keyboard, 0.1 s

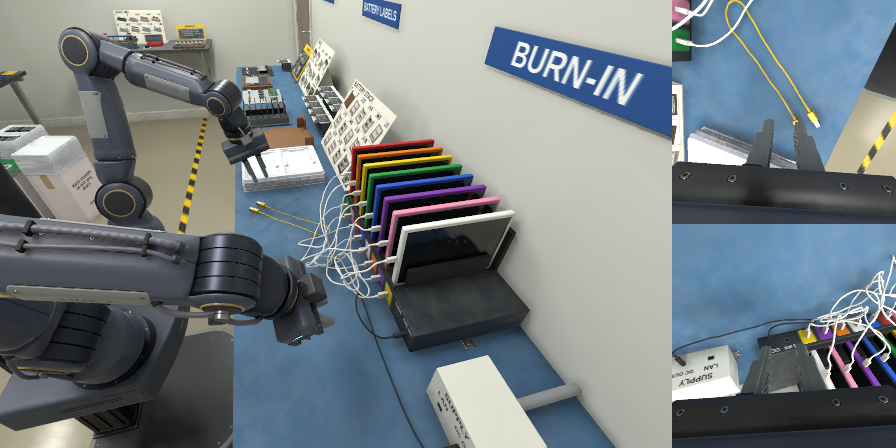R -16 434 297, 42 83 36, -32 -24 92, 26. L -211 456 763, 22 97 10, -89 24 -39, 22. Base. Camera 607, 1 64 77, 100 -1 0

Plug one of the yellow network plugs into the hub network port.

R> a11 r2 w16 i1 x3 L> a6 f6 w3 k1 q4 j1
